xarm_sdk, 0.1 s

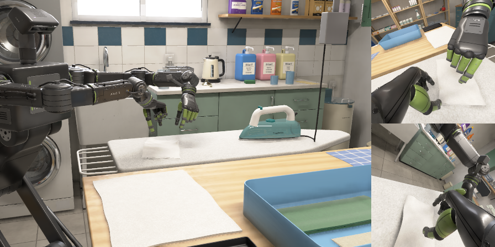R 477 223 84, 18 16 -97, -12 98 14, 40, tips 15 9 124, 15 84 125, 7 44 74, -10 40 66, -22 39 59. L 534 316 79, -26 -26 -93, -72 69 0, 26, tips 15 -19 124, 15 -75 125, 6 -44 75, -10 -40 66, -22 -39 60. Camera 1248 -1046 462, -44 87 -24, 89 45 1
right.set_servo_cartesian([477.3, 222.9, 83.5, 172.0, 11.4, -174.7])
right.set_gripper_position(354)
right.move_thumb(15.3, 9.0, 124.1)
right.move_index(15.3, 84.3, 125.2)
right.move_middle(6.6, 43.6, 74.2)
right.move_ring(-9.7, 40.0, 65.8)
right.move_little(-21.6, 39.1, 59.0)
left.set_servo_cartesian([533.5, 315.8, 79.0, 179.8, -21.6, -133.5])
left.set_gripper_position(226)
left.move_thumb(15.0, -18.7, 123.9)
left.move_index(15.4, -75.0, 125.2)
left.move_middle(5.8, -43.5, 74.6)
left.move_ring(-9.7, -40.1, 66.3)
left.move_little(-21.5, -39.0, 59.7)

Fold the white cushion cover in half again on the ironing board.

right.set_servo_cartesian([459.0, 235.0, 78.3, 174.8, 13.8, -166.6])
right.set_gripper_position(352)
right.move_thumb(15.3, 9.1, 124.1)
right.move_index(15.3, 84.5, 125.2)
right.move_middle(6.6, 43.6, 74.3)
right.move_little(-21.4, 39.1, 59.0)
left.set_servo_cartesian([534.6, 319.5, 83.8, 179.1, -23.6, -141.7])
left.set_gripper_position(225)
left.move_thumb(15.2, -18.5, 124.0)
left.move_index(15.2, -74.6, 125.2)
left.move_middle(5.7, -43.6, 74.7)
left.move_ring(-9.8, -40.1, 66.4)
left.move_little(-21.1, -39.2, 59.3)
